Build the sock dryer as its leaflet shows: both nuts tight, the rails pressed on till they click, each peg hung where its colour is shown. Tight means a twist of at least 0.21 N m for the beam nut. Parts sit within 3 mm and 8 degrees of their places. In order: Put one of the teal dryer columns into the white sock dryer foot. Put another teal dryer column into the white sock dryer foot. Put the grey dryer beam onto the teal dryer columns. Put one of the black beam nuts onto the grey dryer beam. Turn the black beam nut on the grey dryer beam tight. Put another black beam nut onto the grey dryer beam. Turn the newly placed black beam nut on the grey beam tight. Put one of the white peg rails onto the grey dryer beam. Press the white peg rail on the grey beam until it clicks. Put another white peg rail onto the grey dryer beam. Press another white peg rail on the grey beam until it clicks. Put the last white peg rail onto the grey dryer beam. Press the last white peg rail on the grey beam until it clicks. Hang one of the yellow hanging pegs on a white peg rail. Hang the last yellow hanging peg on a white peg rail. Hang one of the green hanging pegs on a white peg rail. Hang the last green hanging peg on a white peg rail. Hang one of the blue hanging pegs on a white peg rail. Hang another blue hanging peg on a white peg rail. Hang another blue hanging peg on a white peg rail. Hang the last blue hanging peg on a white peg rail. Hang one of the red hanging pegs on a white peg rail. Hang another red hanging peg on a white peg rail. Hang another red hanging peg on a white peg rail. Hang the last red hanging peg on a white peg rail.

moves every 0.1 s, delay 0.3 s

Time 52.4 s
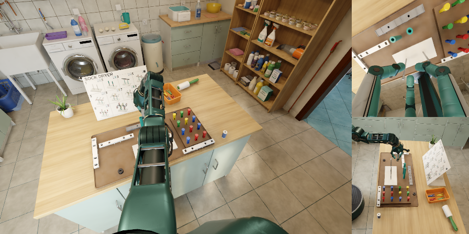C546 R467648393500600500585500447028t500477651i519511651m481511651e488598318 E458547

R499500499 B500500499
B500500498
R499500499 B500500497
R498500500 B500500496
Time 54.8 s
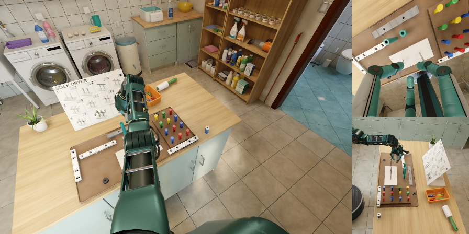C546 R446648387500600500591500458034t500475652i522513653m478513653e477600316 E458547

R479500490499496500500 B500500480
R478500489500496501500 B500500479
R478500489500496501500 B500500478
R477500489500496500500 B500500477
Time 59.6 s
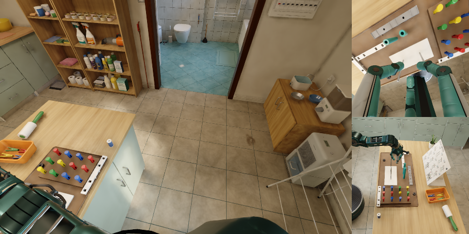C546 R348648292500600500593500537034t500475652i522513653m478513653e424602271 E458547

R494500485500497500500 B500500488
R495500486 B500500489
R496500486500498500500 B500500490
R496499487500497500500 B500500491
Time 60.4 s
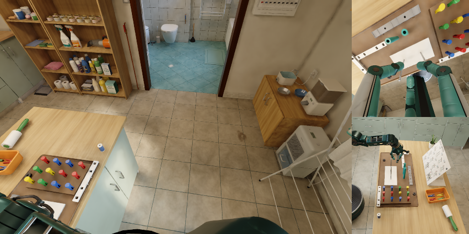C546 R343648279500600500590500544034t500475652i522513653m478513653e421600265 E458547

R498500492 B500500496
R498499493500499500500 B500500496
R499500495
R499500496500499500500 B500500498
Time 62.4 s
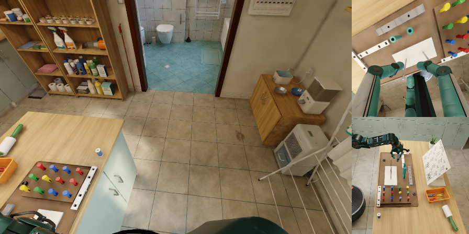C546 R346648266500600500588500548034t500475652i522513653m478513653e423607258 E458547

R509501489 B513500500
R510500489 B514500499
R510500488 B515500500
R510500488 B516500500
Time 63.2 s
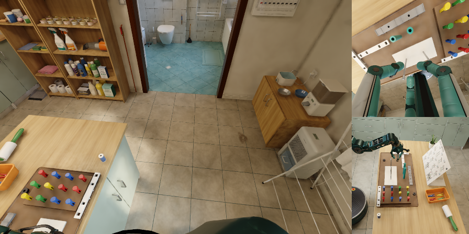C546 R354648257500600500588500548034t500475652i522513653m478513653e429618253 E458547

R512500486 B517500500
R511500486 B518500500
R511500486 B518500500
R512500486 B518500500
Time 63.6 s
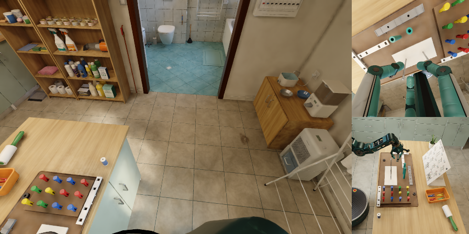C546 R359648251500600500588500548034t500475652i522513653m478513653e432622250 E458547

R512500486 B518500500
R512500486 B518500499
R512500487 B518500499
R512500487 B518500499
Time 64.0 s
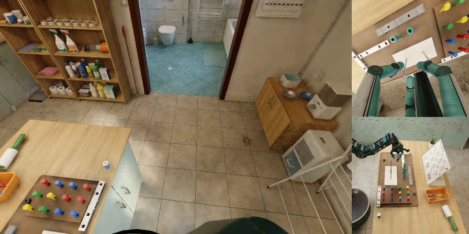C546 R363648246500600500588500548034t500475652i522513653m478513653e435625247 E458547

R512500486 B517500500
R511500486500499500500 B517500500
R511500487 B517500500
R511500487 B517500500
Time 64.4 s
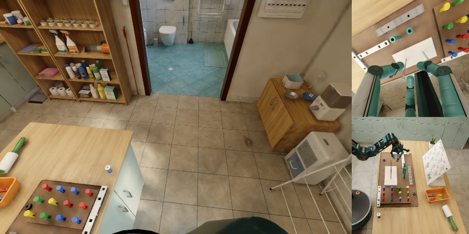C546 R368648240500600500588500548034t500475652i522513653m478513653e438628244 E458547

R510500488 B516500500
R510500488 B516500499
R510500489 B515500499
R510500490 B514500499
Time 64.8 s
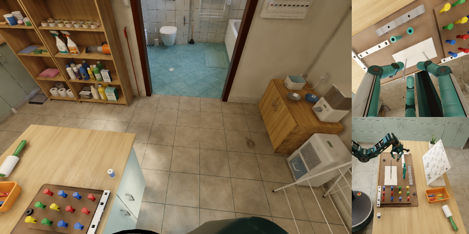C546 R373648235499600500587500549034t500475652i522513653m478513653e440631241 E458547

R510500489 B514500500
R509500489 B513500500
R508500490 B513500500
R508500491 B512500500
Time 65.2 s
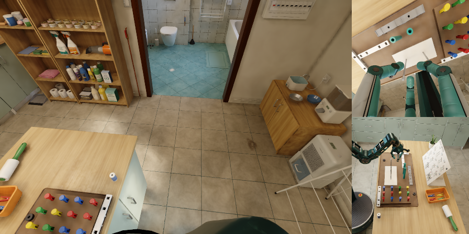C546 R377648230500600500587500549034t500475652i522513653m478513653e443633239 E458547

R507500492 B511500500
R507500493 B510500500
R507500492 B509500500
R506499493 B508500500
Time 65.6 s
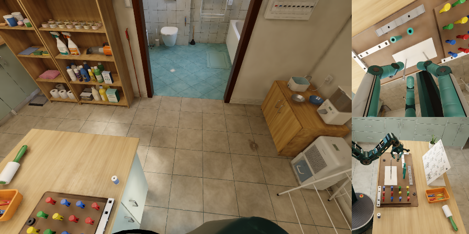C546 R380648226500600500587500549034t500475652i522513653m478513653e445634237 E458547

R504500494 B507500500
R504500495 B506500499
R504500496 B505500499
R503500497 B505500500
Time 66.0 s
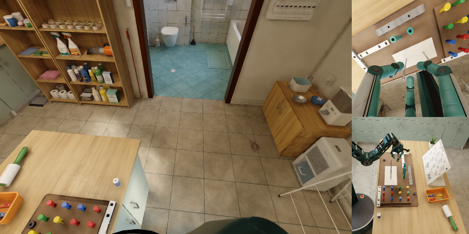C546 R383648223500600500587500549034t500475652i522513653m478513653e446635235 E458547

R502500497
B502500500
R501500499
hold
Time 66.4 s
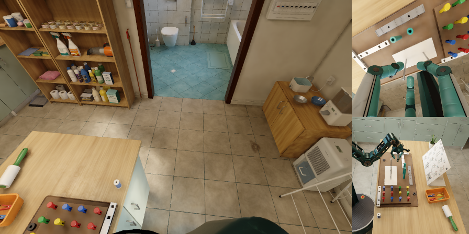C546 R384648221500600500587500549034t500475652i522513653m478513653e447636235 E458547

hold
hold
E501500
E512501
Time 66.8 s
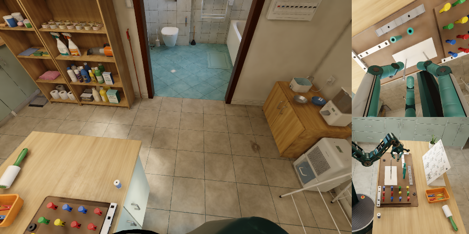C546 R384648221500600500587500549034t500475652i522513653m478513653e447636235 E458547

E535504
E566508
E598512
E626515
E648517
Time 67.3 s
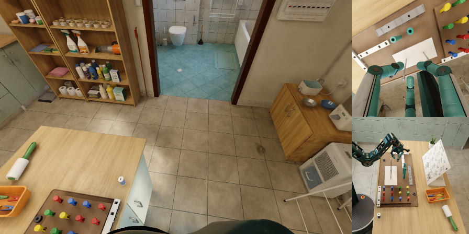C547 R384648230500600500591500542034t500475652i522513653m478513653e447636239 E463547

E660518
E663518
E656518
E641516
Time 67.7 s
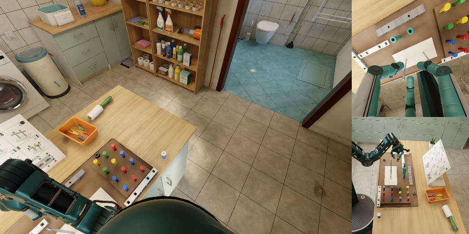C551 R405646300500600500598500483034t500475652i522513653m478513653e462634270 E498551

E617514
E586510
E551506
hold
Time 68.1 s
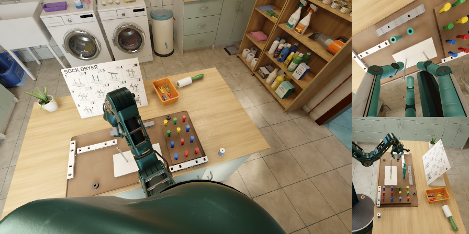C555 R457645342500600500574500433034t500475652i522513653m478513653e490633287 E530555

hold
hold
hold
hold
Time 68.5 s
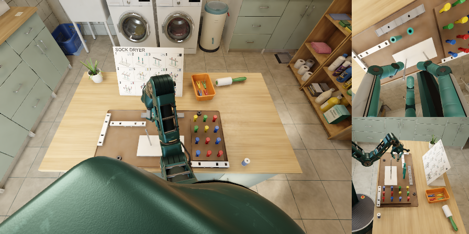C556 R483645350500600500556500417034t500475652i522513653m478513653e502633289 E543557

hold
R504500506500499500500
R508501515500498500500
R513504528500497500500
R516510536500496500500
R517522538500496500500
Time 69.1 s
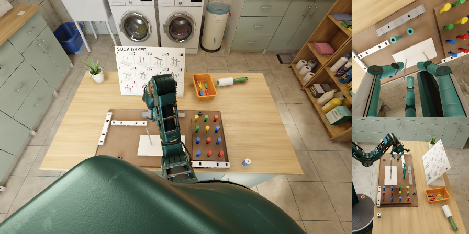C556 R485645351500600500556500417034t500475652i522513653m478513653e503632290 E543557

R515531533501496500500
R510530520501497500500
R505522507
R501511501
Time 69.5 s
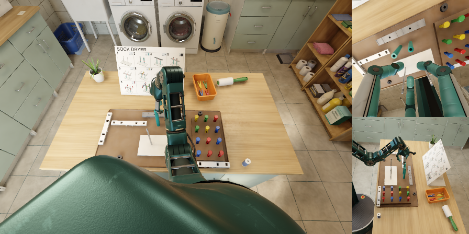C556 R491649364500600499560499420034t500475652i522513653m478513653e506628296 E543557

hold
hold
R500506499
R500513499
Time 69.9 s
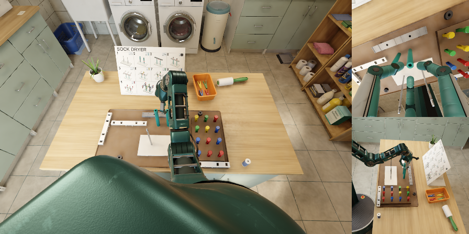C556 R493659370500600500563500422034t500475652i522513653m478513653e508628296 E543557

R501524500
R501532501
R500536500
R499534500
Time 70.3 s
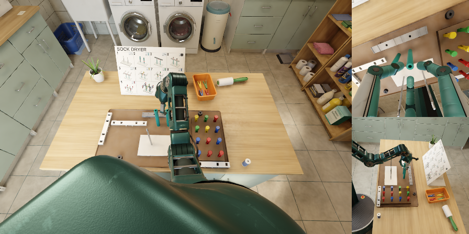C556 R493662370500600500563500422034t500475652i522513653m478513653e508629294 E543557

R499526499
R499517499t500502500i497498500m503498500
R500508500t500508500i492496500m508496500
Rt500512500i489494500m511494500
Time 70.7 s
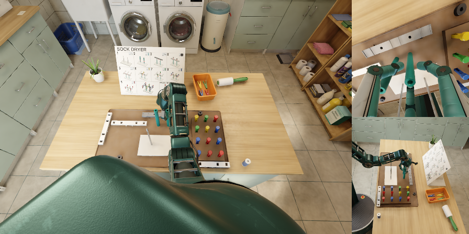C556 R493677370500600500563500422034t500475652i522513653m478513653e508631291 E543557

Rt500503499i495497498m505497498
R500500500t500511495i485491492m515491492
Rt500518490i476486484m524486484
R500499500t500523487i472484480m528484480
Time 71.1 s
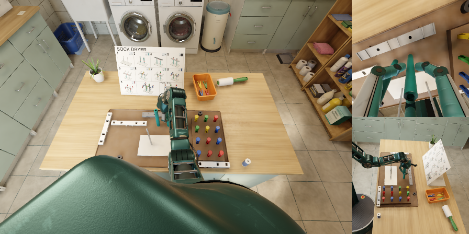C556 R493680370500600500563500422017t500483653i515509653m485509653e508632291 E543557

R501493499t500523487i472484479m529483479
R501485499
R500476500
R500471503
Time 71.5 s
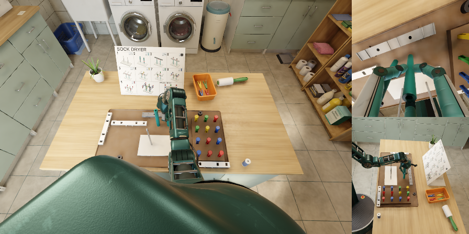C556 R493680370500600500563500422013t500485651i512507651m487508651e508632291 E543557

R505478507
R511491509
R510504508
R505510505
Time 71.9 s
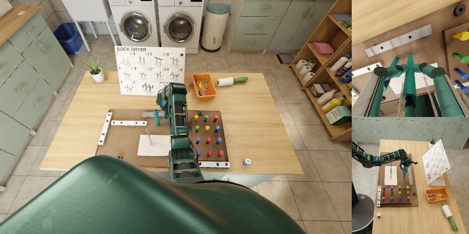C556 R493670371500600501563500422013t500485651i512507651m487508651e509630294 E543557

R501509502
hold
hold
hold
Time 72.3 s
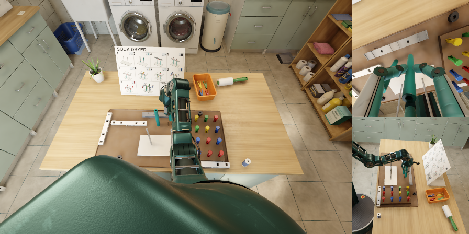C556 R497672373500600500563500422013t500485651i512507651m487508651e510629295 E543557

R500499500
R501494500i473484480m528482478e500495500
R500486500e500486500
R500479500e500479500
